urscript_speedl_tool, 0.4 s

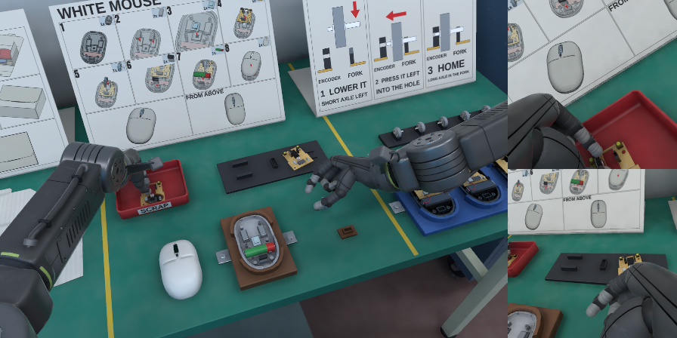R 88 529 417, -69 66 -30, -24 17 95, 18, tips 13 18 104, 13 61 105, 5 36 61, -9 34 54, -18 33 50. L -223 577 490, 20 98 8, 30 1 -95, 5, tips 12 -26 104, 13 -50 106, 6 -38 52, -9 -36 47, -18 -35 43. Camera 596, -2 74 67, 100 3 0

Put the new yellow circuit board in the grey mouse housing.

speedl(in_tool([0.000, 0.000, 0.000, 0.00, 0.00, 0.00]), a=5) # right
rq_move(199) # right
set_thumb([0.000, 0.000, 0.000]) # right
set_index([0.000, 0.000, 0.000]) # right
set_middle([0.000, 0.000, 0.000]) # right
set_ring([0.000, -0.001, 0.002]) # right
set_little([0.000, 0.000, 0.000]) # right
speedl(in_tool([0.002, -0.001, -0.010, 0.00, 0.00, 0.00]), a=5) # left
rq_move(236) # left
set_thumb([0.000, 0.000, 0.000]) # left
set_index([0.000, 0.000, 0.000]) # left
set_middle([0.000, 0.000, 0.000]) # left
set_ring([0.000, 0.000, 0.000]) # left
set_little([0.000, 0.000, 0.000]) # left
